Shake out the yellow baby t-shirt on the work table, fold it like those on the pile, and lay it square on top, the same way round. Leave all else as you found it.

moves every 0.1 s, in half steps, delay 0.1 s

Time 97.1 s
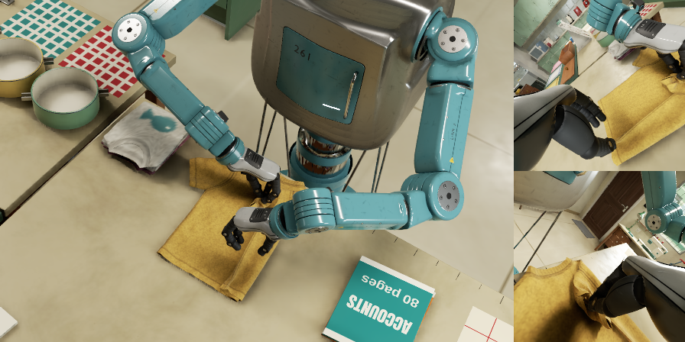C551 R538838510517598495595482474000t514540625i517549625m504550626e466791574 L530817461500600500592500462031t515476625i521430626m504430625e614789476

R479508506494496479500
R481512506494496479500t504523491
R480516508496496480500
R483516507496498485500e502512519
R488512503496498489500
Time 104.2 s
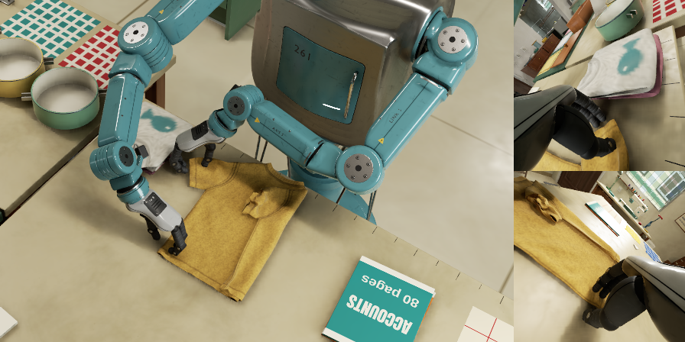C551 R488844479505600497584495446032t515524624i522570626m504570625e471783559 L500844533505600501598495522031t515476625i521430626m504430625e583798496

hold
R503502499t500503500i500496500m500498500 L502502501t500496500i500504500m500503500
R504502497t500506500i500494500m500495500 L504502502t500494500i500506500m500505500
R506502496i500494500 L506502501m500505500
R506502496t500505500i500494500m500495500 L509502500t500495500i500506500m500505500
R506502496t500505500i500494500m500495500 L507502499t500495500i500506500m500505500
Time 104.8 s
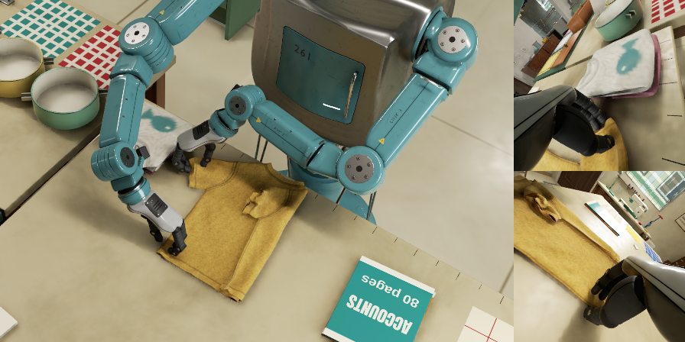C551 R489844479504600497584495446022t515528625i522564626m504566625e471783559 L501844533505600501598495522021t515471625i521435626m504435625e583798496

R507502495t500505500i500494500m500495500 L506500501t500495500i500506500m500505500
R505502494t500505500i500493500m500495500 L506502501t500495500i500507500m500506500
R505502494t500505499i500493499m500495500 L505502503t500495500i500507500m500506500
R504502495t500506499i500493499m500495500 L506500501t500495500i500507500m500506500
R504502497i499494499m500495500 Lt500494500i500508499m500506500
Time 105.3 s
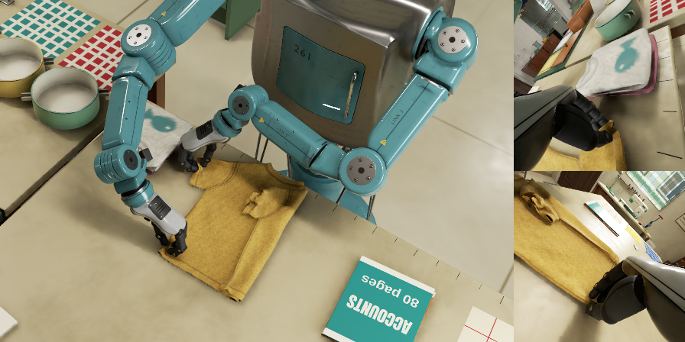C551 R490844477505600497584495447007t516535624i522555626m504557625e473783558 L502844533505600501598495522005t515464625i521444626m504444626e584799496

Ri499495500m500495500 L503502499t500494499i500508498m500506499
Rt500503500i500495499m500495500 Lt500492499m500506499
Rt500504500i500495499m500495500 L500502500t500494498i500505498m500502499
Rt500505500m500495500 Lt500490497i499507498m500502499
Rm500495500 Lt501486495i499510496m500504497
